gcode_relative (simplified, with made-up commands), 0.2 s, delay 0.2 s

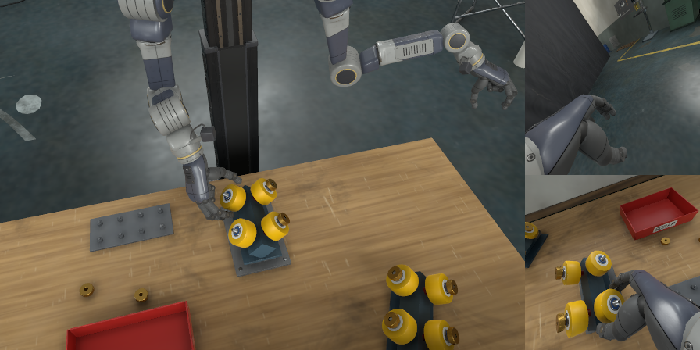R 425 -109 105, 0 70 -71, 74 -48 -47, 66, tips 16 6 124, 24 86 125, 6 87 125, -10 42 57, -22 41 51. L 266 698 80, 19 16 -97, -49 -84 -23, 62, tips 15 -8 124, 24 -85 125, 6 -85 125, -10 -40 67, -21 -39 59. Base. Camera 1009 -188 870, -63 16 -76, 26 97 0

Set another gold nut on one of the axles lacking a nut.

T1 G91 G1 X0.0 Y0.0 Z0.0 A0.0 B0.0 C0.0 S76.0
T1 M100 (ring) 0.0 -0.1 3.4
T1 M100 (little) 0.8 -1.2 3.4
T2 G91 G1 X0.0 Y0.0 Z0.0 A0.0 B0.0 C0.0 S62.0
